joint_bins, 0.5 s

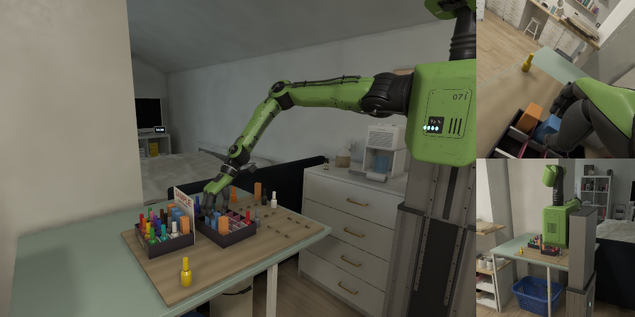R joints -50 97 89 3 98, 423 -520 930, 5 3 -100, 100 0 5, 36, tips 15 21 125, 24 72 125, 6 72 126, -10 40 66. Torso joints 782. Base. Camera 880 170 1310, -61 -76 -22, -78 62 0

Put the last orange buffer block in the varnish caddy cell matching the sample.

131 120 77 228 108 110 128 126 128 127 130 129 128 131 128 128 128 128 129 128 128 128
